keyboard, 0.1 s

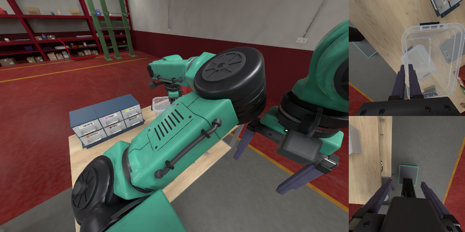R 181 250 125, 0 100 0, 61 0 -80, 80. L -10 353 467, -1 100 9, -14 -9 99, 8. Camera 622, 0 63 78, 100 0 0

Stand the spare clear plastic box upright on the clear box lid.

L> d13 f2 w4 q4 x8
